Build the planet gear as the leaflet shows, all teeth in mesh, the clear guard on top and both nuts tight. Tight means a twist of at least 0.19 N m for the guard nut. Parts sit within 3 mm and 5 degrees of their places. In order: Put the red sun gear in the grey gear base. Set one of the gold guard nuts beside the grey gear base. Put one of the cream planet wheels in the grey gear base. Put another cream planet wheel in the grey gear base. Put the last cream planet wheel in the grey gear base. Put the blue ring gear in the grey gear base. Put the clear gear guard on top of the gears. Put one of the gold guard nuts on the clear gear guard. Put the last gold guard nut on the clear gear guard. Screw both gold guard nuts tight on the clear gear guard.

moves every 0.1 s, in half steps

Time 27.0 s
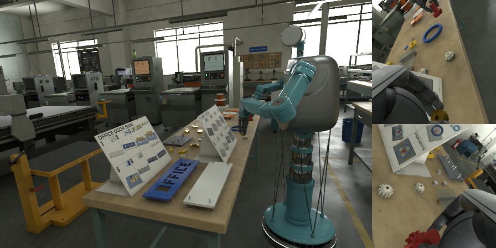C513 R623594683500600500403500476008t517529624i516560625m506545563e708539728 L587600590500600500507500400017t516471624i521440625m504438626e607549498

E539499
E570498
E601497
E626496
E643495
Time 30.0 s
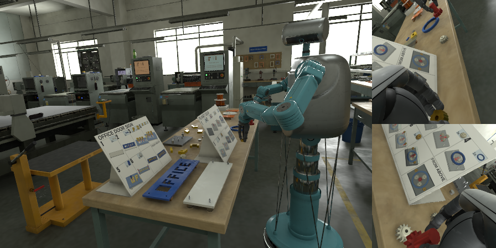C513 R616594652500600500403500476008t515530624i520560625m506545563e700539697 L580600559500600500507500400017t515471624i521441625m504439625e600549467

Rt505518494i499481492 B492554500
Rt505518494 Lt500490497i500504499 B492557500
Rt505517494i501483493 Lm500507497 B492560500
Rt503518494i503484494 Li500503499 B491562500
Lt499491498 B491564501
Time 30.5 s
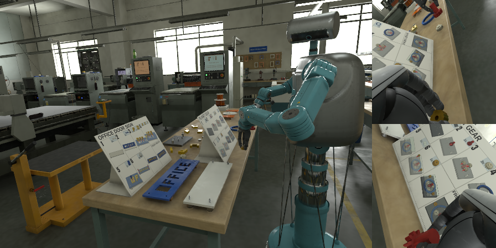C513 R608594616500600500403500476008t519529624i516560625m506545563e693539665 L572600523500600500507500400017t516471624i521441625m504439625e593549434

Rt500519494i503483494 B490566501
B490568500
Ri503482493 B490570500
B490571500
B490572500
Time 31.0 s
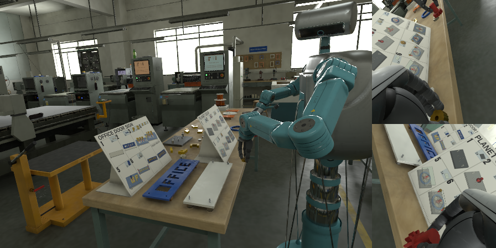C513 R599594578500600500403500475008t518530624i516560625m506545563e684539627 L563600485500600500507500400017t515472624i521441625m504439625e585549396

B490572501
B490571501
Rt500518494 B490571500
B490571500
B490570500
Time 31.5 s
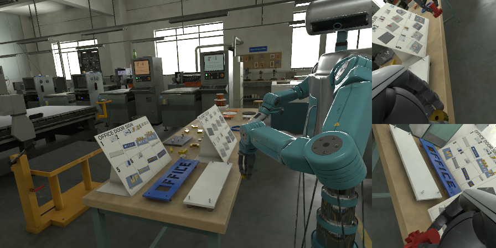C513 R591594542500600500403500475008t518530624i516560625m506545563e675539587 L555600449500600500507500400017t515472624i521441625m504439625e576549357

B490568500
B490566501
B491564501
B491562500
B492560500
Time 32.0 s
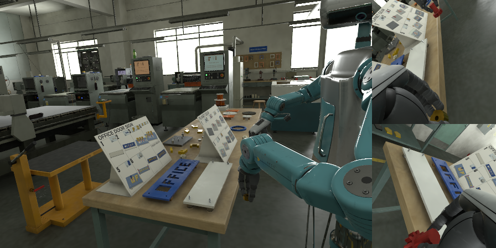C513 R583594505500600500403500475008t517530624i516561625m506545563e667539551 L547600412500600500507500400017t515472624i521441625m504439625e568549320

B492557500
B492553500
B493549500
B494546501
B494542501
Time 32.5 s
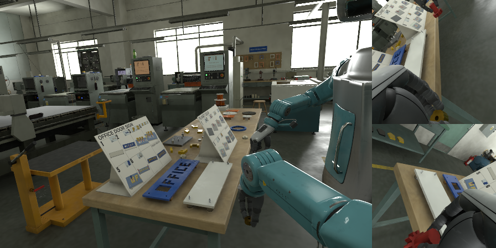C513 R576594476500600500403500475008t517530624i516561625m506545563e661539522 L541600383500600500507500400017t515472624i521441625m504439625e562549291

B494538500
B495533500
Rt500517495 B496529500
B497524500
B497520500
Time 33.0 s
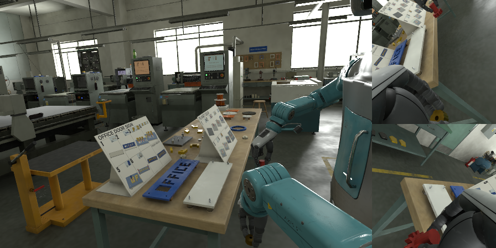C513 R572594457500600500403500475009t516529624i516560625m506545563e657539504 L537600365500600500507500400017t515472624i521441625m504439625e558549273

B498515500
B499510500
Rt502518494
B500502498
B500505493
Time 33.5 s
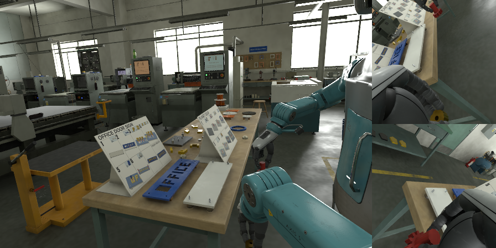C513 R572594454500600500403500475009t516529624i516560625m506545563e656539499 L536600362500600500507500400017t515472624i521441625m504439625e557549269

B500511487
B500516480
B500521473
B501526467
B501530461
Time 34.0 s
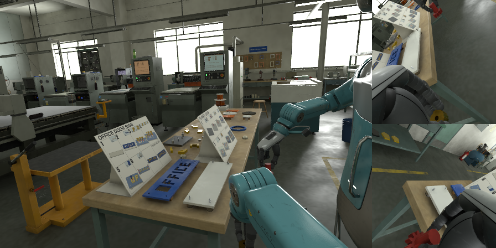C513 R576594450500600500401500484008t516529624i516560625m506545563e663539488 L532600361500600499498499400017t515472624i521441625m504439625e545549267

L498500499 B501534455
B502539450
B502543445
B502546440
B503549436
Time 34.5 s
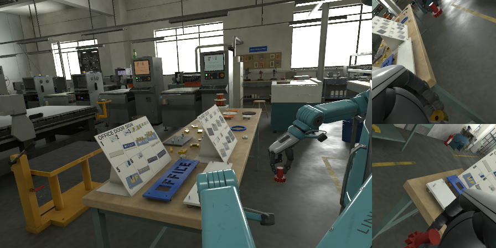C513 R584594439500600500400500506008t516529624i516560625m506545563e677538459 L521600362500600499476499403017t515472624i521441625m504439625e516549267

B504552432
B504555428
B504558425
B504560423
B504561421
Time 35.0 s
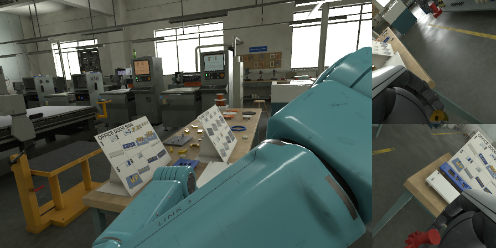C513 R590594422500600500406500535008t516529624i516560625m506545563e685538416 L508600366500600500449500414017t515472624i521441625m504439625e477549276

B505561419
B505562418
B505563418
B505563418
B504562419
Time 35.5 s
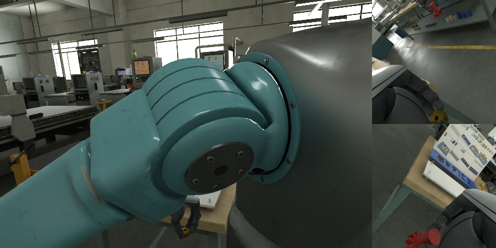C513 R592594402500600500422500563008t516529624i516560625m506545563e680538367 L496600375500600500424500434017t515472624i521441625m504439625e438549300

B504561421
B504559422
B504558424
B504556427
B504553431
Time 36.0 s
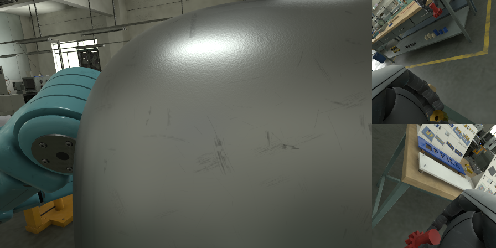C513 R587594384500600500444500583008t516529624i516560625m506545563e661538324 L488600386500600500409500459017t515472624i521441625m504439625e410549332

B503550434
B503547438
B502544443
B502540449
B501536454
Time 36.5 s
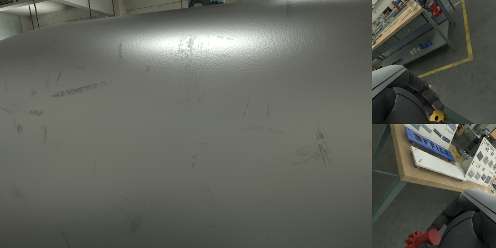C513 R580594372500600500464500593008t516529624i516560625m506545563e638538296 L484600397500600500402500481017t515472624i521441625m504439625e396549362

B501531459
B501526465
B501522471
B500517478
B500512484
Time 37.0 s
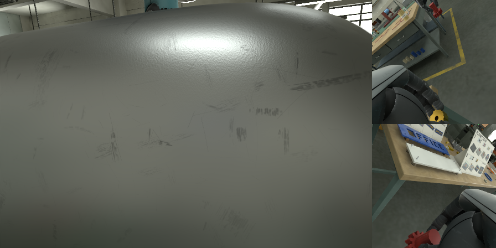C513 R576594367500600500475500597008t516529624i516560625m506545563e623539283 L483600402500600500400500492017t515472624i521441625m504439625e391549380

B500507491
B500503497
B500505500
B500511500
B500518500
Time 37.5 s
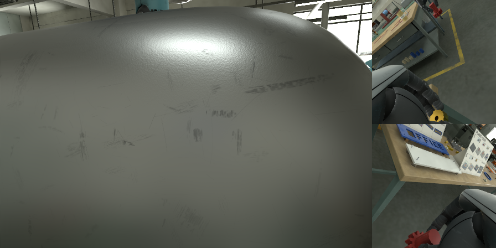C513 R573594367500600500476500597008t516529624i516560625m506545563e619539283 L481600403499600500400499493017t515472624i521441625m504439625e389549383

B500525501
B500532501
B500538500
B500544500
B500549501
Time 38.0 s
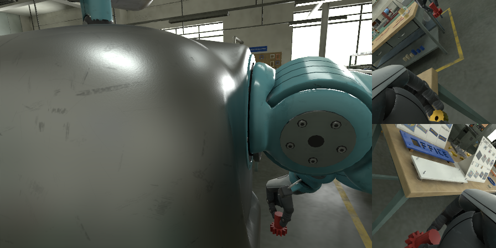C513 R554594375500600500475500597008t516529624i516560625m506545563e601539290 L461600411499600500400499493017t515472624i521441625m504439625e371549389

B500553501
B500557501
B500561501
B500564501
B500567501
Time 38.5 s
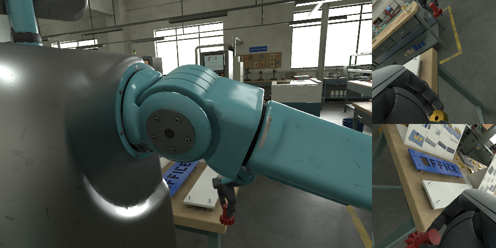C513 R525594386500600500475500597008t516529624i516560625m506545563e571539302 L432600421500600500400500493017t515472624i521441625m504439625e340549400

B500569501
B500570501
B500570501
B500570501
B500569501
